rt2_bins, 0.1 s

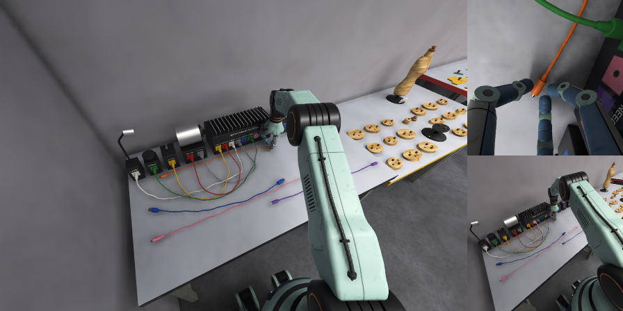R 604 -242 24, 0 0 -100, 96 -28 0, 17, tips 0 -27 146, 10 6 146, -10 6 147. Base. Camera 47 181 681, 62 -24 -75, -37 -93 0

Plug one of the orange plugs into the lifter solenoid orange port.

0 128 128 126 128 128 128 224 128 128 128 128 128 128 128 128 128 128 128 128
